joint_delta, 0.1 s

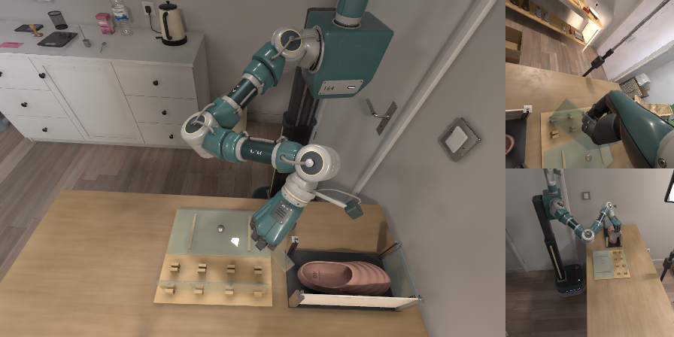R joints 53 49 -47 111 32 -115 82, 534 -276 273, -7 -5 -100, 64 -77 -1, 0, tips 17 40 124, 22 53 126, 5 51 125, -12 50 121, -27 49 109. Torso joints 796. Base. Camera 738 -377 802, -62 13 -77, 14 99 5

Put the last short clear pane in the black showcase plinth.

R662505294456615493677500t502536480i497477488m500492496r500497498l500499500 T501 B500500500
